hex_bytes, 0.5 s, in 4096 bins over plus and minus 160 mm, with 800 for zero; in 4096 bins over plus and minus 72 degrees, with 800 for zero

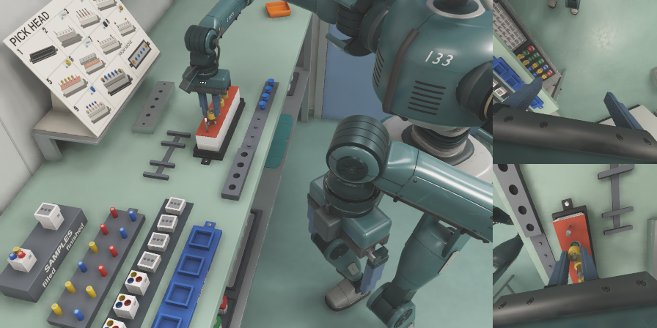R -134 720 930, 0 100 0, -97 0 25, 21. L 107 557 368, 0 100 0, 51 0 -86, 110. Base. Camera 822, -4 70 71, 100 6 0

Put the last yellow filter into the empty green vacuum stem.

80380A896800800800E68800800800800800800000800800800
